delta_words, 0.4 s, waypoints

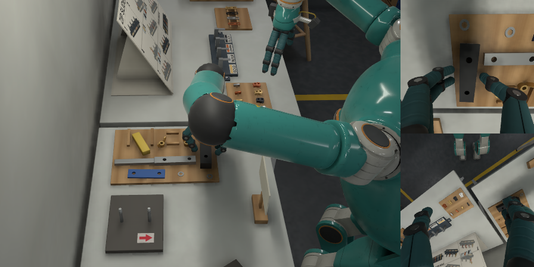R 232 730 1063, 0 100 0, -47 0 -88, 126, tips 0 -75 146, 12 74 147, -12 74 147. L 46 941 923, 0 100 0, -100 0 -1, 45, tips 0 31 145, 12 -31 146, -12 -31 146. Camera 971, 2 69 72, 100 -3 0

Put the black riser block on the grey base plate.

R away 1 tipaway 0 L right 0 tipaway 0 close 7t500497500i500505500m500505500
